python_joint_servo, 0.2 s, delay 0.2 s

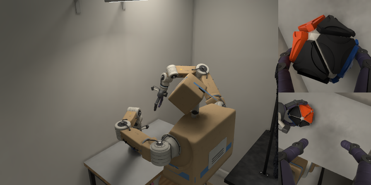R joints 137 28 -112 93 -70 33 -129, 452 -192 287, 21 21 -95, 33 -93 -14, 66, tips 0 -41 146, 0 41 146. L joints 90 -1 -86 69 -74 -13 137, 487 -8 75, 27 -24 -93, -89 30 -34, 115, tips 0 65 148, 0 -67 148. Torso joints 467. Base. Camera -529 935 1020, 67 -64 -38, -71 -70 -5
right.servo_j([2.394, 0.490, -1.953, 1.630, -1.225, 0.581, -2.250])
right.gripper.move(0.066)
right.move_thumb(0.000, -0.041, 0.146)
right.move_index(0.000, 0.041, 0.146)
left.servo_j([1.568, -0.012, -1.496, 1.197, -1.288, -0.222, 2.385])
left.gripper.move(0.115)
left.move_thumb(0.000, 0.065, 0.148)
left.move_index(0.000, -0.067, 0.148)
torso.move(0.467)
base.move(0.000, 0.000, 0.000)

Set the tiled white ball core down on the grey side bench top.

right.servo_j([2.393, 0.489, -1.954, 1.627, -1.224, 0.581, -2.251])
right.move_thumb(0.000, -0.042, 0.146)
right.move_index(0.000, 0.042, 0.147)
left.servo_j([1.560, -0.010, -1.499, 1.194, -1.280, -0.227, 2.379])
left.gripper.move(0.100)
left.move_thumb(0.000, 0.031, 0.150)
left.move_index(0.000, -0.025, 0.151)
